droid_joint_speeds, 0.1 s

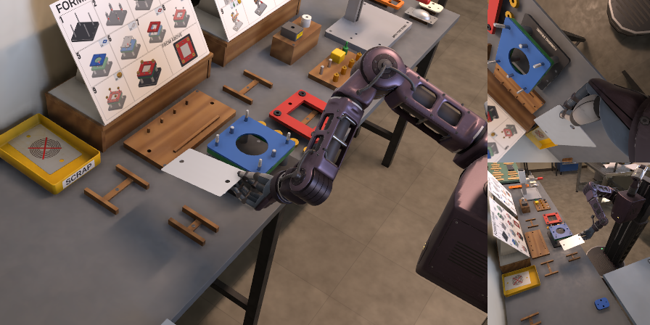R joints 113 -3 -117 106 62 -80 -67, 514 79 159, 99 -3 -12, -12 -15 -98, 0, tips 14 35 104, 18 43 106, 2 41 104, -10 39 102, -23 40 91. Torso joints 568. Base. Camera 83 892 1080, 34 -64 -69, -82 -56 11

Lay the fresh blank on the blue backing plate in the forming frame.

[0.54, 0.36, -0.60, 0.55, 0.04, 0.58, 0.29, 1.00, 0.000, 0.000, 0.000, 0.000, 0.000, 0.000, 0.000, 0.000, 0.000, 0.000, 0.000, 0.000, 0.000, 0.000, 0.000, -0.004, 0.000, 0.000, 0.00]
